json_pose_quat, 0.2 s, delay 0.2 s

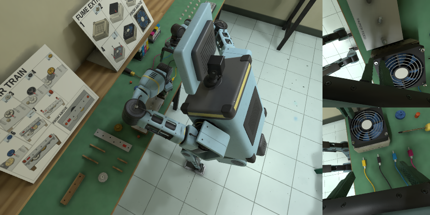R 451 -219 905, 1 50 -86, 100 0 1, 110. L 394 -10 877, 1 0 -100, 86 -51 0, 15. Base. Camera 119 595 1892, 21 -43 -88, -90 -43 0
{"right": {"position": [0.451, -0.219, 0.905], "rotation": [0.181, -0.682, -0.683, -0.188], "gripper": 0.110}, "left": {"position": [0.394, -0.010, 0.877], "rotation": [0.001, 0.870, 0.493, 0.003], "gripper": 0.015}, "base": [0.000, 0.000, 0.000]}

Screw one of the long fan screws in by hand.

{"right": {"position": [0.451, -0.219, 0.904]}, "left": {"rotation": [0.001, 0.867, 0.498, 0.002], "gripper": 0.012}}
